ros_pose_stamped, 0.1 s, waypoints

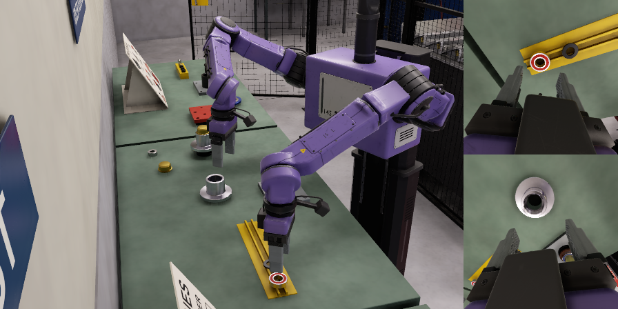R 479 -138 134, 1 -4 -100, -86 -51 1, 80. L 625 265 82, 0 0 -100, -81 -58 0, 58. Base. Camera 1215 911 766, -53 -73 -44, -80 60 -4
right_pose: {position: {x: 0.4792, y: -0.1376, z: 0.1340}, orientation: {x: 0.869, y: -0.494, z: 0.014, w: 0.012}}
right_gripper: {position: 0.0798}
left_pose: {position: {x: 0.6251, y: 0.2648, z: 0.0822}, orientation: {x: -0.889, y: 0.458, z: 0.000, w: 0.001}}
left_gripper: {position: 0.0578}
base: {forward: 0.0000, left: 0.0000, turn_left: 0.000}

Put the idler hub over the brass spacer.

right_pose: {position: {x: 0.5024, y: -0.1572, z: 0.1063}, orientation: {x: 0.869, y: -0.494, z: -0.002, w: 0.000}}
left_pose: {position: {x: 0.6249, y: 0.2643, z: 0.0822}, orientation: {x: -0.889, y: 0.457, z: -0.002, w: 0.002}}
